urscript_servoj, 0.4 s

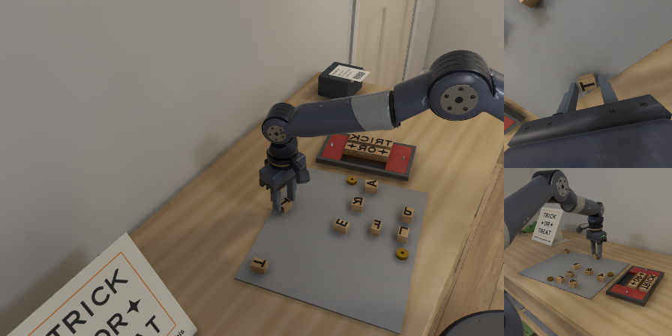R joints -27 76 29 0 74 28, 653 301 831, 0 0 -100, 2 100 0, 40. Torso joints 505. Camera 138 851 1553, 58 -52 -63, -71 -70 -7
servoj([-0.4696, 1.3349, 0.5069, -0.0024, 1.2977, 0.4872])
rq_move(162)
set_torso([0.505])

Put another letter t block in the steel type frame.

servoj([-0.4689, 1.3372, 0.5025, -0.0029, 1.3012, 0.4866])
rq_move(208)
